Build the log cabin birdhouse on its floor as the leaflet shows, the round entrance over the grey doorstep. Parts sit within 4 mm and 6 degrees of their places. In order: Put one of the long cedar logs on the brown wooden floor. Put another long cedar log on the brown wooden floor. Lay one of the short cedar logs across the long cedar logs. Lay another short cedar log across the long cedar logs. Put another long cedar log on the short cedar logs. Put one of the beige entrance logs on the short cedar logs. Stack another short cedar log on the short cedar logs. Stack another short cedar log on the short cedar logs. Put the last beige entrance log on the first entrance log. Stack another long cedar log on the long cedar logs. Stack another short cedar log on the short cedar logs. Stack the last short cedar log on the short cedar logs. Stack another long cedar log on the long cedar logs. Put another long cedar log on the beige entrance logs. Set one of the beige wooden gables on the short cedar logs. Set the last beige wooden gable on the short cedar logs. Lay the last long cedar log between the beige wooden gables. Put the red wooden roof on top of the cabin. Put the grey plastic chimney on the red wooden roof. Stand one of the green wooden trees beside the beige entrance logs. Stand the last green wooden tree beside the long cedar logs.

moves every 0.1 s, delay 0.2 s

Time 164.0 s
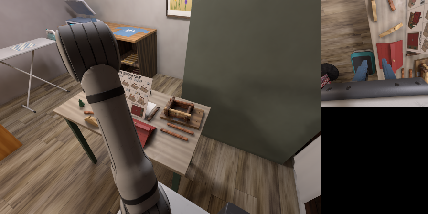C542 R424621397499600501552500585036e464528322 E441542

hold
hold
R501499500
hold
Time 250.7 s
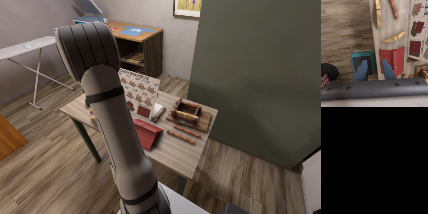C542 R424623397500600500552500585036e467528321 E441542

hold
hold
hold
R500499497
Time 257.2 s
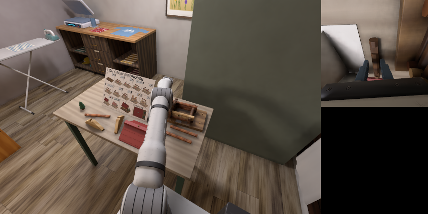C542 R495692449471592473589515456028e501604379 E441542

R501507500500500500482
R501504500
hold
hold
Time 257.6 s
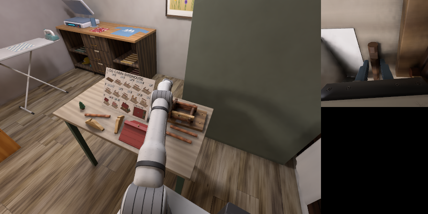C542 R495696449471592473589515456028e501608379 E441542

R500498500
R500491500
R502482499500499500500
R511470496500490500500
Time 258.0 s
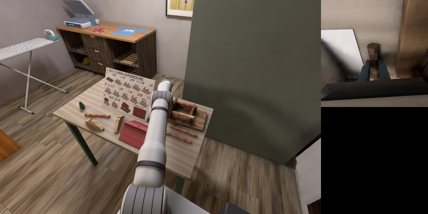C542 R495696449471592473589515456019e502608379 E441542

R521462492500479500500
R528459489499472500500
R530461487499470500500
R530465488499469500500
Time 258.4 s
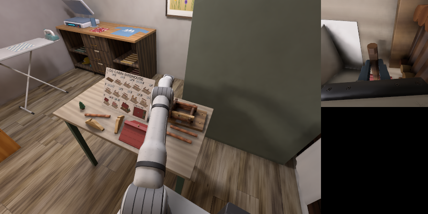C542 R500685448475592470594516469019e502601378 E441542

R529467488500468500500
R527468489500468500500
R526468490500469499500
R526470491499469499500
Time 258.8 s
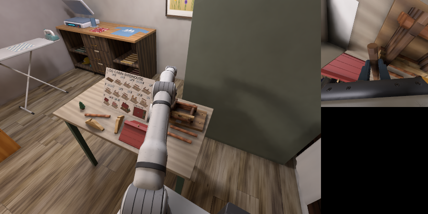C542 R512670443490592461598516513019e504593376 E441542

R526471491499469499500
R526472492500469500500
R525472493500469500500
R524472493500469500500
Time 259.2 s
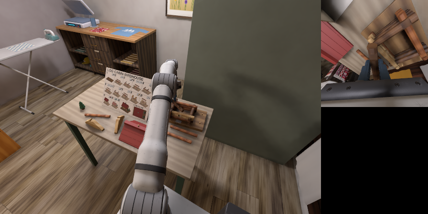C542 R523657438508592461582516554019e504581372 E441542

R523471494500469499500
R524471494500469499500
R525473494500469500500
R525474495500469500500
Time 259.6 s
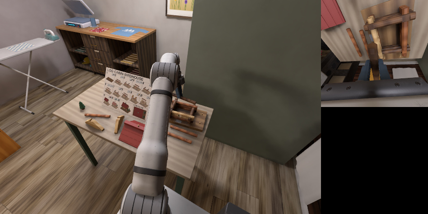C542 R533645435525592469550516585019e504567366 E441542

R525475494500469500500
R525480493500471500500
R525488493500474500500
R522501495500476499500
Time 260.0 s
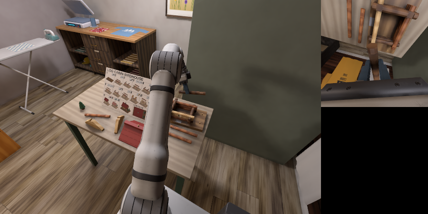C542 R544634433536592483508516598019e505554356 E441542

R517513496500476500500
R512525498500474500500
R508534500501471500500
R503539501501470500500
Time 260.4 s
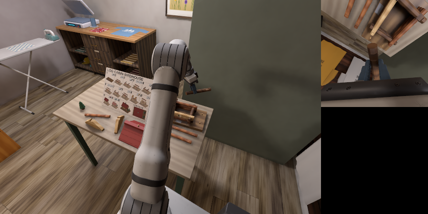C542 R553634431540592497472516595019e507546349 E441542

R500541502501469501500
R499544502502470502500
R499546502502471502500
R499543502502475502500
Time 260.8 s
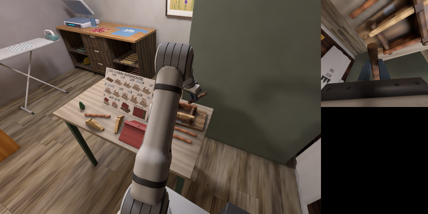C542 R555650431537592514434515574019e510546348 E441542

R499536501501479502500
R499526500501486502500
R500516500501491501500
R500507500
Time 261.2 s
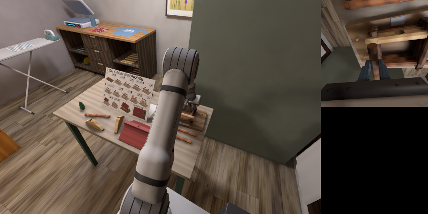C542 R554667432527592528412512545019e515551351 E441542

R500502500
hold
hold
R499506499
R498511499
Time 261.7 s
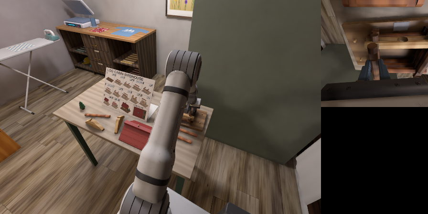C542 R554672432523592531408511538019e517553352 E441542

R498513499
R499510500
R500507499
R500505500
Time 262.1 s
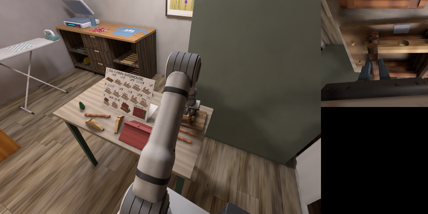C542 R554676432523592531408511538019e517554353 E441542

hold
hold
R500500500500500501514
R500500500500500501509
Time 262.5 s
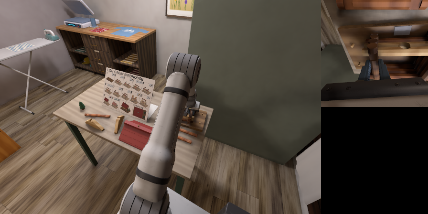C542 R554678432523592531408511538019e517556354 E441542

hold
hold
R500498500500500500508
R500491499
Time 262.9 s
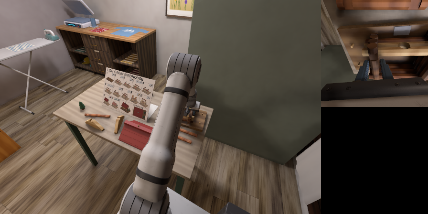C542 R554678432523592531408510538028e517556354 E441542

R499484497500501500500
R495482488499508500500
R491486479497517502500
R488491472496524504500
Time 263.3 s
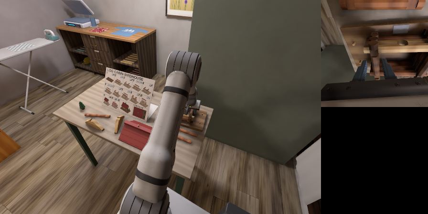C542 R554673431523592530409510540036e517553353 E441542

R486496469495528505500
R485500468495530506500
R485501470496531507500
R485502471497531507500
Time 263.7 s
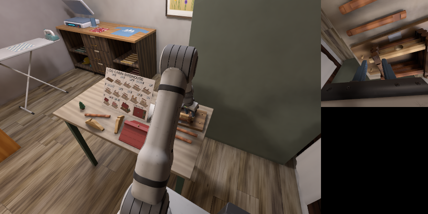C542 R548670419526595516428508569036e513548349 E441542

R485503472498531507500
R485506473499531508500
R486509474500531508500
R486513476501530508500
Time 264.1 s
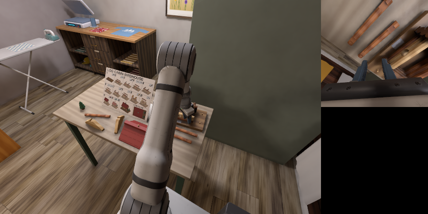C542 R542671407520598503464505593036e511545346 E441542

R485516478502530507500
R486521481502530507500
R489524485503528507500
R493525489502524506500
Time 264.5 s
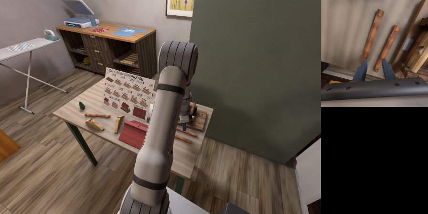C542 R536677397509600498508501600036e511544345 E441542

R496523493502520505500
R498518497501514503500
R499513498501508502500
hold
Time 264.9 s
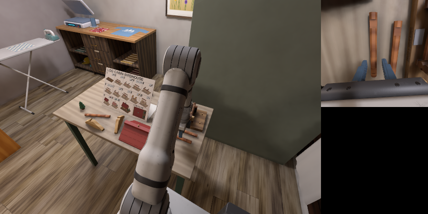C542 R533687393501600500541500591036e515548348 E441542

R500502500500501500500
hold
hold
R499504500
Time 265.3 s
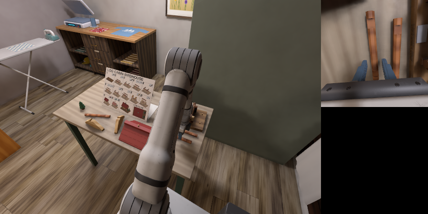C542 R533690393500600500545500589036e516550350 E441542

R499509499500501500500
R500513500
R500514500
R500511500
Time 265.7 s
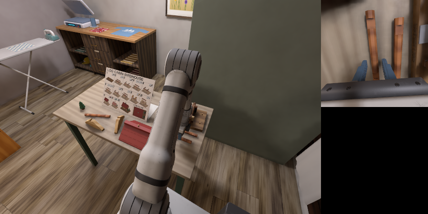C542 R532692393500600500546500589036e516551351 E441542

R500508500500500500473
hold
hold
hold
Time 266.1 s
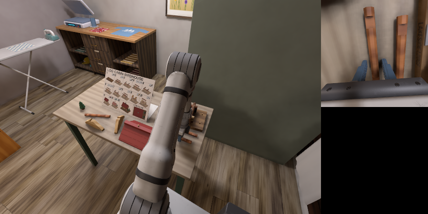C542 R532697393500600500546500589036e517555354 E441542

hold
hold
R500498500
R500491500
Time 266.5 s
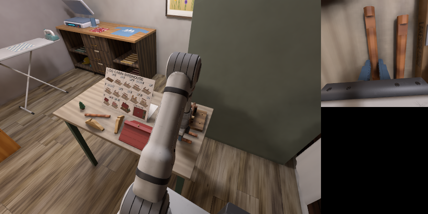C542 R532697393500600500546500589019e517555354 E441542

R501481500
R502467503500499500500
R503456508
R503455514500499500500
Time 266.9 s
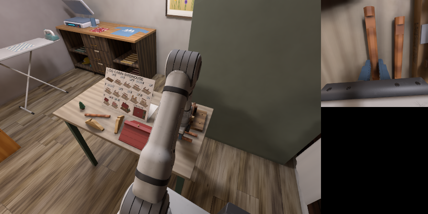C542 R533691393500600500546500589019e517552352 E441542

R504461520500499500500
R508468529
R511474537500498500500
R513483544
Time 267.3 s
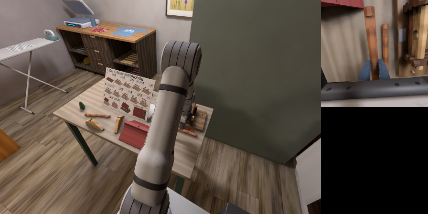C542 R534674399500600500544500590019e513544344 E441542

R515491550500498500500
R516497557500498500500
R516501563500498500500
R516503564501498500500
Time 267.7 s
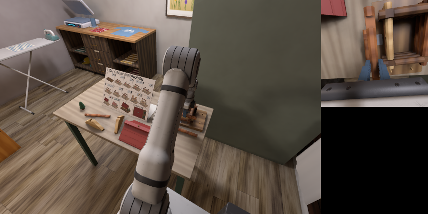C542 R540667419500600500542500591019e515549349 E441542

R516503561501498500500
R515503552
R512505542501499500500
R507506528
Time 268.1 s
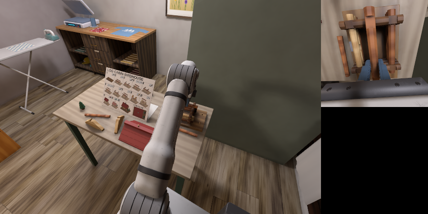C542 R547668444500600499539501592019e518569363 E441542

R504505516
R502502507
hold
hold
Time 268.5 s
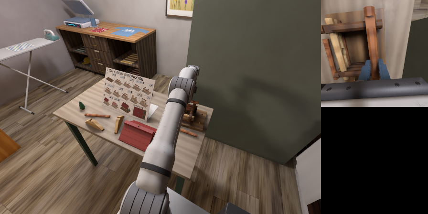C542 R550670455500600500538500592019e520586370 E441542

hold
R500505500
R500511500
R500513500
R500511499
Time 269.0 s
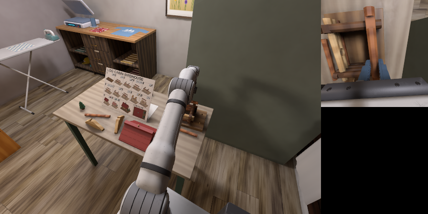C542 R550672455500600500539500592019e521587371 E441542

R500507499
R500504500
R500502500
hold
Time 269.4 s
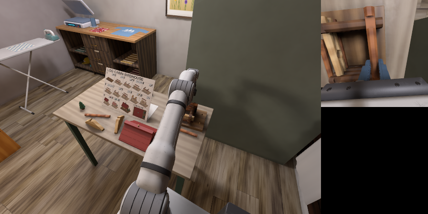C542 R550676455500600500538500592019e521589371 E441542

hold
R500501500500500500515
R500501500500500500509
hold
hold
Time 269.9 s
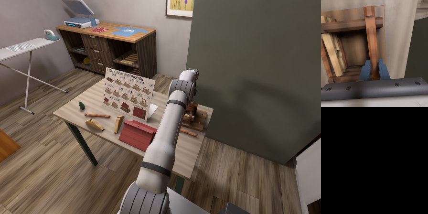C542 R550676455500600500539500592019e521589371 E441542

R500495500500500500508
R500486500
R497476498500499500500
R491469496
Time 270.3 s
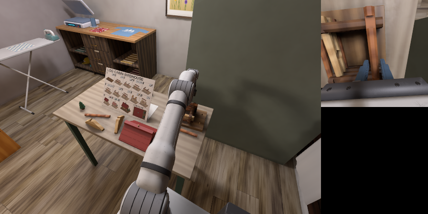C542 R550676455500600500539500592028e521589371 E441542

R481469492500499500500
R470472487500498500500
R460480482
R453488479500498500500
